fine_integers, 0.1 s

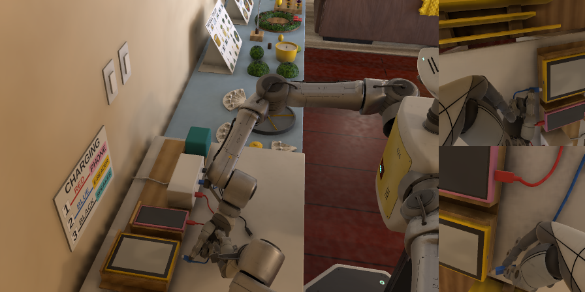R 634 258 870, 44 89 -14, 0 -16 -99, 0, tips 19 55 131, 26 67 136, 7 49 67, -11 47 60. L 565 269 964, 49 -85 -19, 2 -21 98, 16, tips 15 -28 134, 16 -74 136, 7 -47 80, -11 -44 71. Base. Camera 461 921 1805, 12 -77 -63, -98 -17 2
63369,25810,87050,-16970,3391,-3928,0,1947,5477,13139,2629,6698,13567,671,4885,6712,-1066,4688,6029,56452,26919,96411,17405,3876,4465,1646,1484,-2787,13401,1631,-7381,13557,712,-4724,7992,-1077,-4360,7105,0,0,0

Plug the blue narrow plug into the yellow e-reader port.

63824,25910,85631,-16941,3403,-3944,0,2125,7358,12168,2129,4198,12467,668,4892,6714,-1065,4693,6029,56451,26931,96405,17402,3871,4463,1649,1481,-2864,13424,1607,-7379,13550,706,-4736,7962,-1080,-4375,7088,11,-3,-3
